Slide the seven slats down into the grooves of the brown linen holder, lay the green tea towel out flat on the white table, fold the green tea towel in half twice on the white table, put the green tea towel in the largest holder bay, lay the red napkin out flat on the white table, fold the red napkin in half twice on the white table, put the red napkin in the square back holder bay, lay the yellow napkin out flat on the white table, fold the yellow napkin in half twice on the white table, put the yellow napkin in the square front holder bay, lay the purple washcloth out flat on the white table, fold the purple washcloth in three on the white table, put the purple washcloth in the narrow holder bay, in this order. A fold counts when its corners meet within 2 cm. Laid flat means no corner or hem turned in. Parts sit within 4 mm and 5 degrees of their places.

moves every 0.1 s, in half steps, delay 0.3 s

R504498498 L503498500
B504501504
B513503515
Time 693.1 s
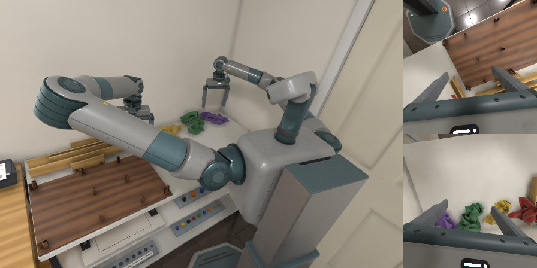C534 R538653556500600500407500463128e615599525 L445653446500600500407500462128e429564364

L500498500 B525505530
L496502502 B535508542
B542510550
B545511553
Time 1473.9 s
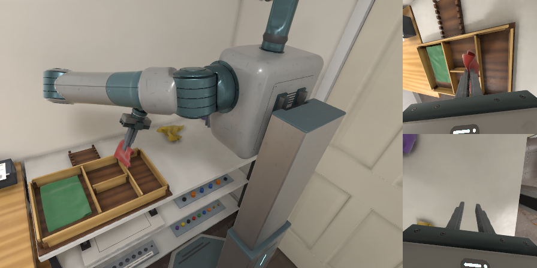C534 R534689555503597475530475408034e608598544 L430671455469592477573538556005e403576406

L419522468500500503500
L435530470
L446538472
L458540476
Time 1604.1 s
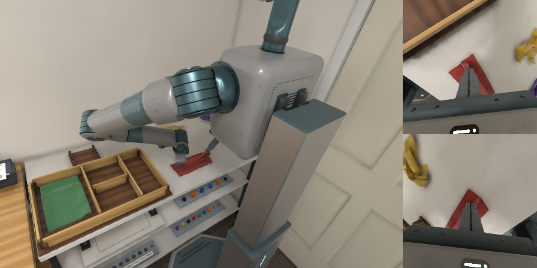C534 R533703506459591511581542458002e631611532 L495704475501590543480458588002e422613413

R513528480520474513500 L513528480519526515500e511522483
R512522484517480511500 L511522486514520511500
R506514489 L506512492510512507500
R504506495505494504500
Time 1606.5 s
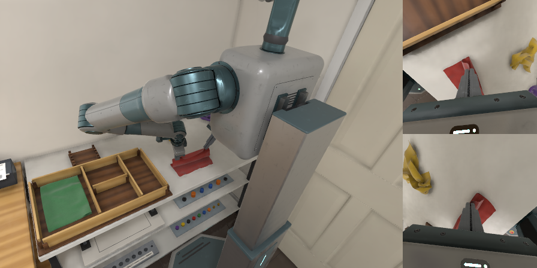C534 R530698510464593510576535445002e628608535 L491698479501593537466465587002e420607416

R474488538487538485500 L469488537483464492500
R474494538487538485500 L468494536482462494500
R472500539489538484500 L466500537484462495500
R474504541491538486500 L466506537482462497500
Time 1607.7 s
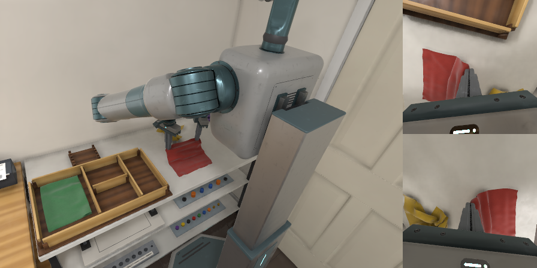C534 R516698529492600502530504405002e603609539 L476697499501600508415496553002e426603430

R487528520499526494500 L481528521494474501500
R489524514501522498500 L485524516497478500500
R490522513501520498500 L489522512500480500500
R492520511502518501500 L490522510502482501500
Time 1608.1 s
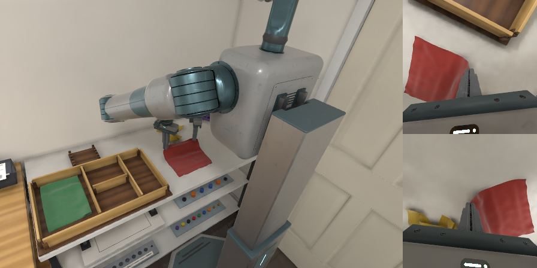C534 R513703534499600500510500401002e595612538 L472703505500600501406499535002e431606435

R492520511500516500500 L490522510502484501500
R493520510500514500500 L490522510502484501500
R493520510500514500500 L490520510500486500500
R493520510503512500500 L491518508500488500500
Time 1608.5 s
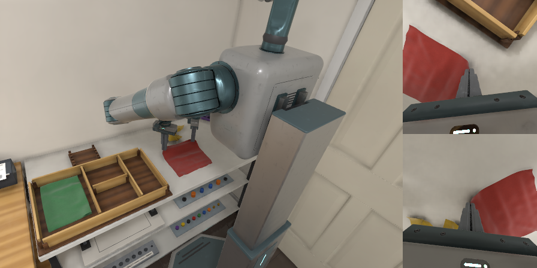C534 R511708537500600500496500400002e592615536 L470708508500600500402500522002e434608436

R494516508 L494514508
R496512505503506500500 L495510504502496501500
L497506500
R500500500500502500500 L498502499500498500500
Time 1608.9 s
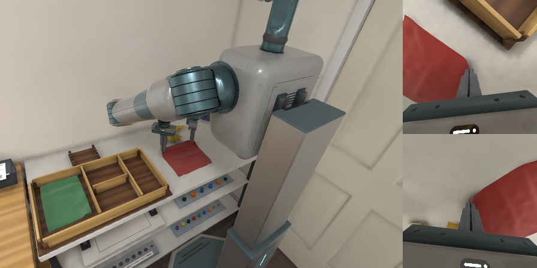C534 R509712539500600500489500401002e590617534 L468711510500600500401500514002e437610437

hold
hold
hold
hold
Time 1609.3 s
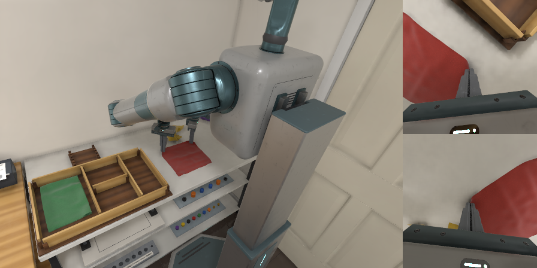C534 R509713540500600501487501401002e589617534 L467713510500600500401500513002e438611437

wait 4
R504492495500498500500 L502494494500502500500
R506486492500496500500e501490508 L503488492502504501500
R510476487500490500500 L507478488500510503500
R512468484500484500500 L512470484499516502500
R514464478500478500500 L515464477499522502500
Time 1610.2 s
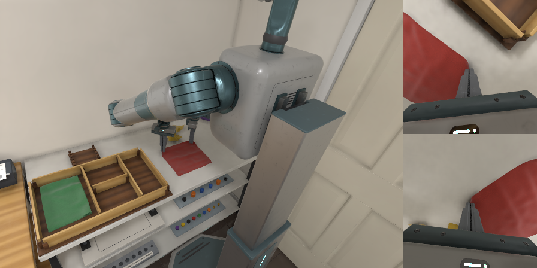C534 R509713540500600500487500401002e589617534 L468713510500600500401500513002e438611437

R517462475500474500500 L518462473500526500500
R519464472502470501500 L520464470503530500500e476476492
R520466470502466504500 L521468469504532501500
R521470469502464507500 L521470466507536500500
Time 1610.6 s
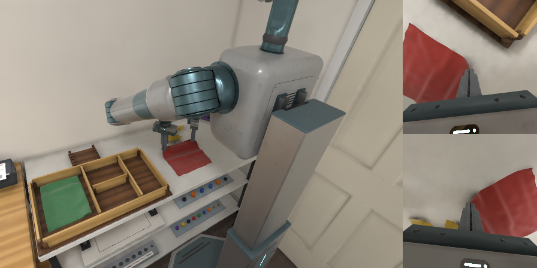C534 R511708537499600500497500400002e592615536 L470708508499600500403499523002e435609436

R523474467504462508500 L524472465510538500500
R524478465504462511500 L524476463512540501500
R524480465506460512500 L525482461513540503500
R525484467507460513500 L524486463513540503500
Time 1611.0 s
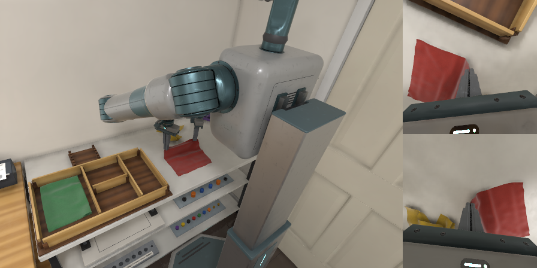C534 R514702532496600501517502401002e597611538 L473703503499600504409497541002e431606434

R524488465510460513500 L524490463515540504500
R525492467510462513500 L522494461515538504500
R525494467510462513500 L522496461516538505500
R524496468512462514500 L522498461517538508500
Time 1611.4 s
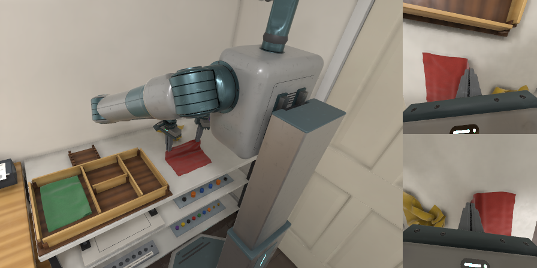C534 R518699527488599503538507408002e605609539 L478700497499599512421492561002e426604429

R524500468513462513500 L522500461517538508500e484500478
R524504468515464514500 L522506461517536511500e487502477
R524508468515464514500 L521508463517536511500
R524510468516464515500 L522512464519536512500
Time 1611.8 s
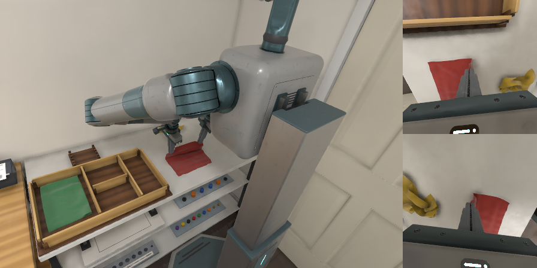C534 R521698521479598505557517419002e613608539 L482699492500598522437483575002e422604424

R524512468516464515500 L524514463519536512500
R523516467519464515500 L521516463519536512500
R521518469519466515500 L522518464520534513500
R521520469519466515500 L521520466520534513500
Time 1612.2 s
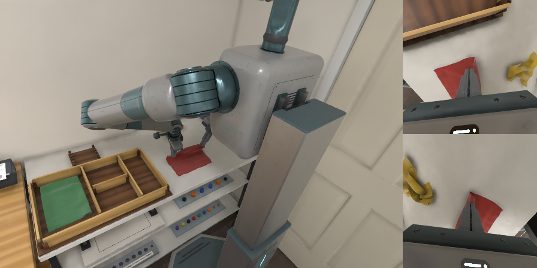C534 R525700516469595508571528435002e621608537 L486700486500595532455472585002e421605420

R519520472519468515500 L523520467519532515500
R519520475519470512500 L519520472517530513500
R517518475517474511500 L518518473516526512500
R516516479516478509500 L514516478513522510500
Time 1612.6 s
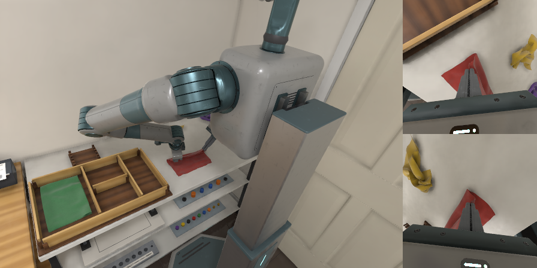C534 R529703511459591510579540454002e628610534 L489703481501591542475459588002e420609414

R513516480514482508500e517508488 L514516478511518508500
R512514481514484508500e514506491 L512514481510516510500
R511514483512484507500e513508490 L512514481510516510500
R511514483512484507500 L512514481510516510500
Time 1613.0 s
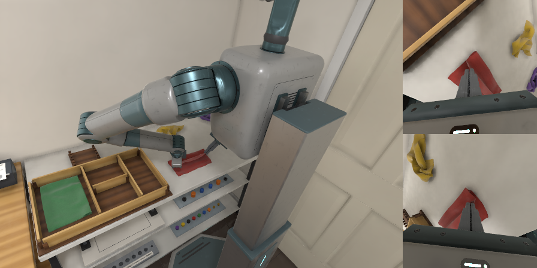C534 R531705508453587512582548468002e633611531 L492706477501587549490451587002e421613410

R511514483512484507500 L512514481511516508500
R512514481511486506500 L512512481511514508500
R511510483511488506500 L512510481510512507500e504512491
R508508486509490504500 L509508484508510506500
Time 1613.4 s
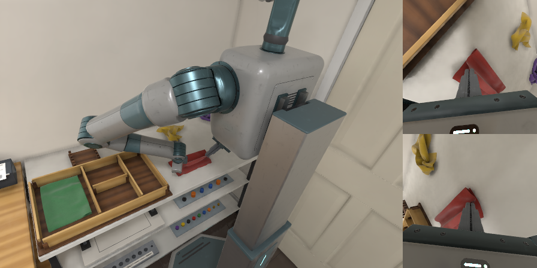C534 R533708505447584514582554481002e636613529 L494709474502584554503446584002e422616408

R506506489506492505500 L506508489
L502504494503504502500
hold
hold
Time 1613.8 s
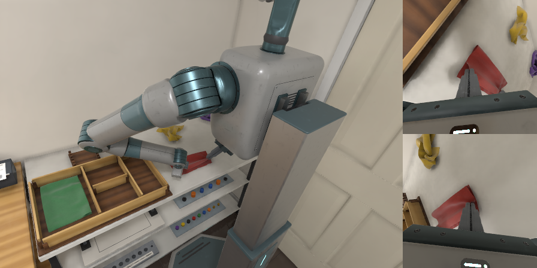C534 R535710502444581515581558490002e639615526 L496711471502581559511441580002e423618406

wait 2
R500494500498504499500 L500494497498496499500
R499488502495508496500 L498486499495492496500
R497478508490516493500 L496474502489486492500
R493470510484522491500 L492466507487480487500
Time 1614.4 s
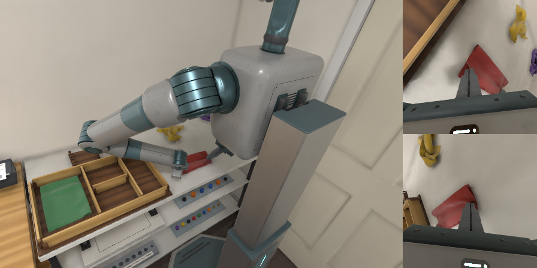C534 R535711502443581514581559492002e639615526 L496712471502581559512441580002e424619405

R490466513481526488500 L489460512484476485500
R488464516480528487500 L487458513482472484500
R487462517480530487500 L485456516482472484500
R485462519480530487500 L484458518482470484500
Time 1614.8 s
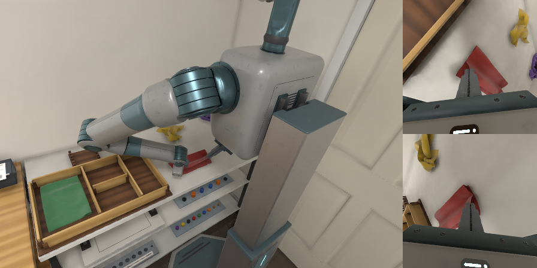C534 R534708503446583515581556483002e638614527 L496709471502583556504444583002e422617407

R484462521480530487500 L483460522483470487500e490464530
R486464522481530488500 L481462525483470487500e492464534
R483466525483530487500 L479466527481470488500e493464535
R482470527483530487500 L478470529481468488500
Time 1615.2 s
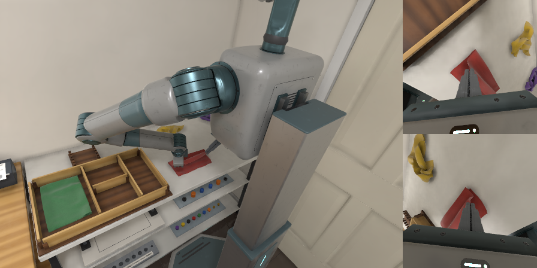C534 R532702507455588513580547463002e634611531 L494702474502588547485453587002e420612409

R481472528485532486500 L477470530483468489500
R480474530485532486500 L477472530483468489500
R477478533488532486500 L476476532483470492500
R476480535488530486500e451488521 L475480533483470492500
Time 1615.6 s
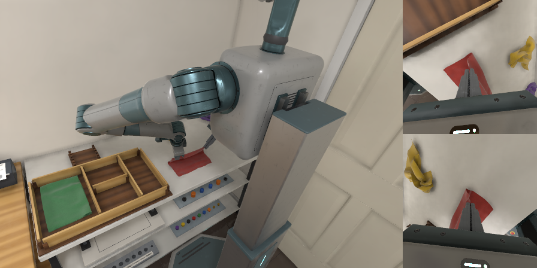C534 R529697511463592510575536445002e629608535 L490696479501592538466464587002e419607414

R475486536488530486500e448490518 L472484534482470494500
R475488536488530486500e448492516 L470488535482468494500
R476494537489532484500e447496513 L470490535484468495500
R476496537491532486500 L470494535484470495500
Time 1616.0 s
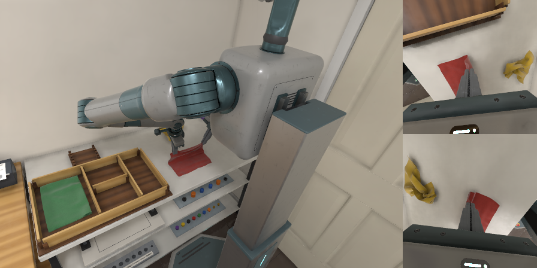C534 R525693516472596508566525429002e622607538 L486692485501596529449475583002e419603419

R476500537493532487500 L470500535485470496500
R476504537494530485500 L469506537484470498500
R476508537494530485500 L469510537486470499500
R475510536494530485500 L469512537486470499500
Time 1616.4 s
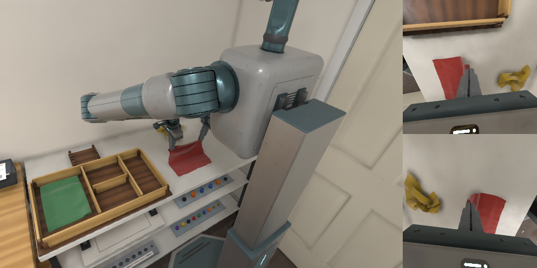C534 R521692522481598505554515417002e614606540 L482691491501598520434485574002e420600424

R478514536495530486500 L472516534486470499500
R479520534495530486500 L473520532484470501500
R480522533497528488500 L474524531486472502500
R483524529497526488500 L475526526489474502500
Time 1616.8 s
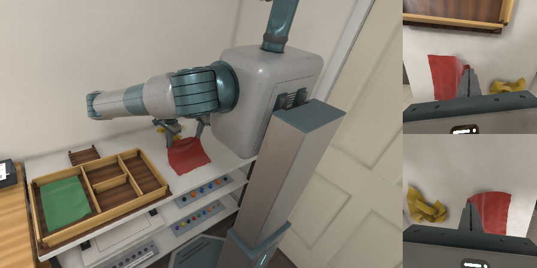C534 R517693528489599502540507408002e605607540 L477692498500599511422493562002e423600429

R487520523500522490500 L480522520492480501500
R489514514500516493500 L486516512493484502500
R494508508 L492510507
hold
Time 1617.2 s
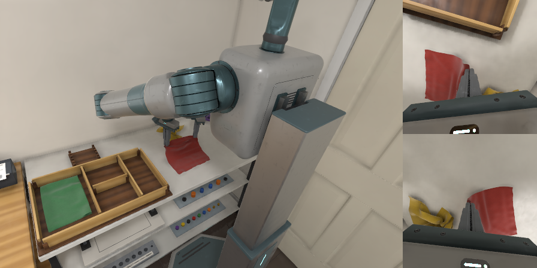C534 R513697534497600500524501403002e597609540 L473696504500600503413498549002e428602434

hold
L500498497500500500500
hold
hold
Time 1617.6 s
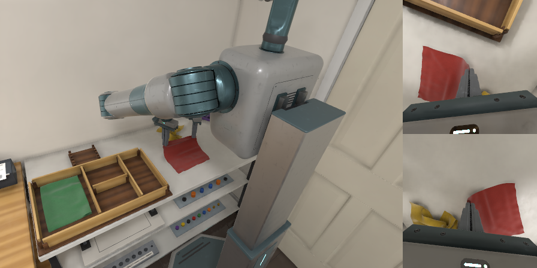C534 R511699536500600500517500402002e594610539 L471698506499600500409499542002e431603436

R502496497500496500500 L500498493503504500500
R505494494502490504500 L506494489504510501500
R509490492504482508500 L511490483509520502500e481490488
R513488487504474511500 L514486478512526501500
R516486482505468514500 L516484472514532501500
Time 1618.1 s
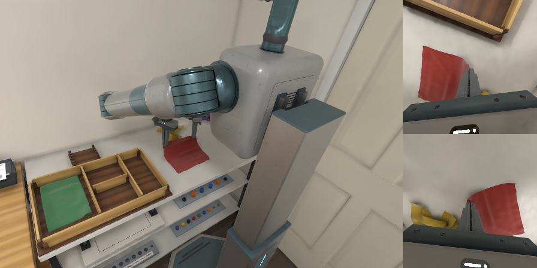C534 R511699536500600500518500402002e594610539 L471698506499600500410499543002e430603436

R519486479506466515500 L520484470516534499500
R519488475507466513500 L521484466516534502500
R522488471507468513500 L522486464516532502500
R523490473509470512500e544486501 L521488463515530504500
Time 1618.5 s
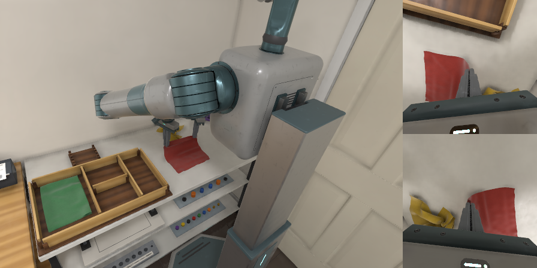C534 R513698535494600502530504405002e599609540 L473696503499600507416496554002e427602433

R523490473510470513500e544486501 L522492461514530505500
R525494471510470513500 L524494463514530505500
R524498468510470513500 L524498463515530507500
R524500468510470513500 L522502461515530507500
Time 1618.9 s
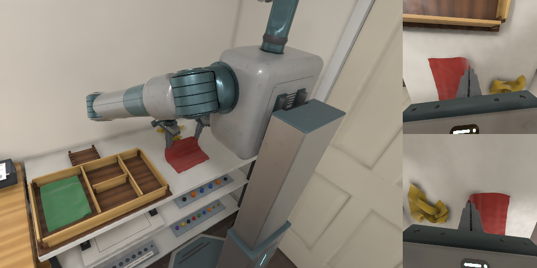C534 R516696530485599504547511412002e607608540 L477694498500599516428489568002e422601427

R525502467512470511500 L524504463515530507500
R523502467513470513500 L522508464514530508500
R520504470513472510500 L520508467514526508500
R517504475511478508500 L518508473512522507500
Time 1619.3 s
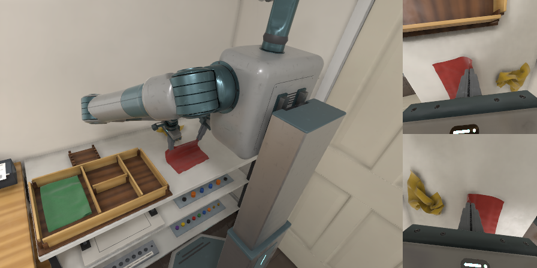C534 R520695526476597506560519422002e615606540 L481693493501597525441480578002e420602422

R513504483508484506500 L513504480509516504500
R508500489 L508502486
hold
hold
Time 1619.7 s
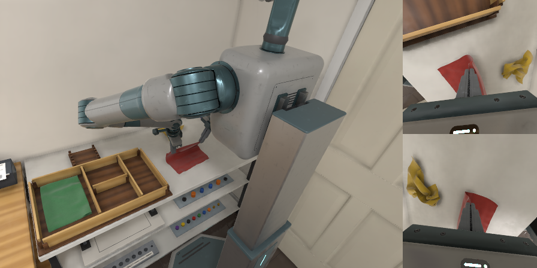C534 R523696521470595508569527433002e621606538 L484695488501595532453472584002e419604418

hold
R500496500500502500500 L497496500499498502500
R495492504498504499500 L496492502497496500500
R491484508497508498500 L495486506496490499500
R486478515495512494500 L494482508492486497500
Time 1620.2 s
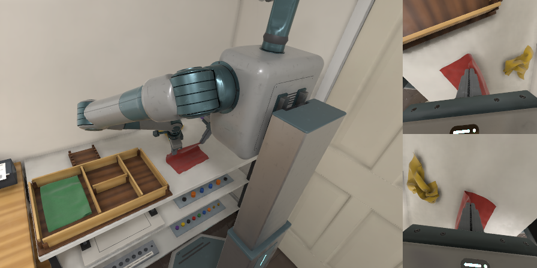C534 R524696520467594508572531438002e623607538 L486695486502594535458469586002e419605417

R484474518493516492500 L492480511491484496500
R480472520493518492500 L490478513490482497500
R481476521492520491500 L487478517488480496500e502478527
R482480524492520491500 L484482521488480496500e504478528
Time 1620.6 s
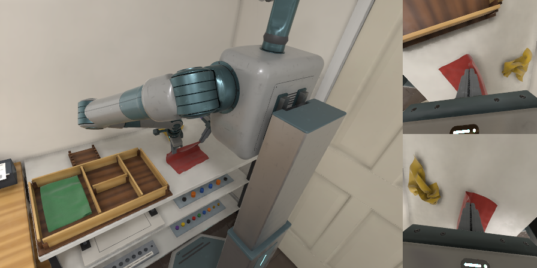C534 R523695521469595508570529434002e622606538 L485694488501595533454472584002e419604418

R481484525493520490500 L482486524488478496500
R482488524494520491500 L482490524488480496500
R483490519496518492500 L483492519492482497500
R487492513496512495500 L487494513494488498500
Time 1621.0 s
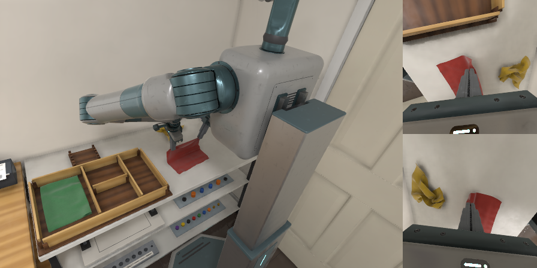C534 R519691525474596506563522426002e617604540 L483691491500596527445478580002e419601422

L494496505
hold
R500498500 L498498499500498500500
L500498497
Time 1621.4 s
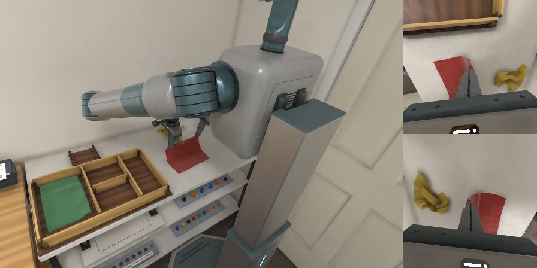C534 R516690529479598505556516419002e611604541 L480690495500598521436484575002e420599425

hold
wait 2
R501492498500500497500 L498492499497502500500
R501484498498500493500 L497484500494502501500
R500470500497498488500 L495470504489502502500
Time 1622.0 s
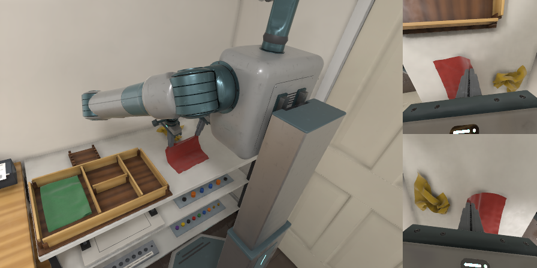C534 R516689530479598505556516418002e611604542 L480689495500598521435484574002e420599425

R499458502498498483500 L494460505483504502500
R500450503496496479500 L490452507479504501500
R500444503495496476500 L490446507476506502500
R500442503496496479500 L491444508479506501500
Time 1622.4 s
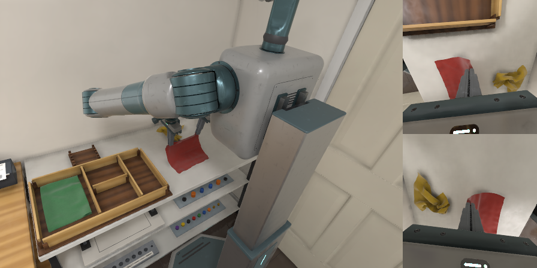C534 R516687530483599504557513419002e609603542 L479687496500599517436487575002e420597427

R499442502497496480500 L490442507480504503500
R499442504498498486500 L488442509
R497442508 L487442510492502501500
R496442509 L489442512
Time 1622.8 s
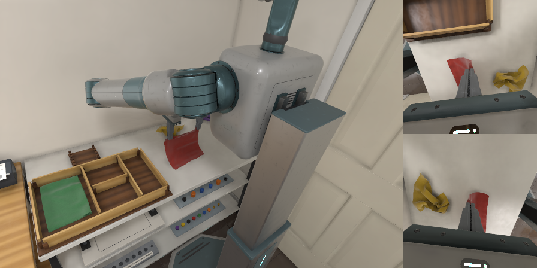C534 R516679530494600501559505420002e602598545 L478679497500600506438495578002e421590433

R494444508e485466513 L487444513e496460515
R494444508 L487444513
R493444510501500498500 L487444513
R493446510 L489444512
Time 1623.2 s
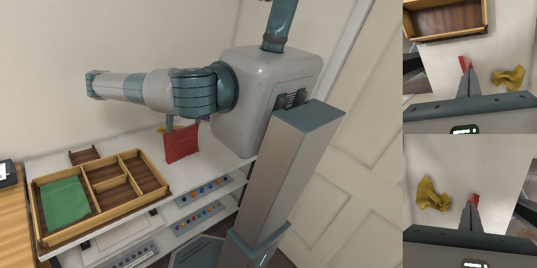C534 R515668532499600500560500420002e598593547 L476669500500600500439500579002e421584437

R494448508 L487448510
R495458504 L490458507
R496468502 L492470504
R497482500 L496482502
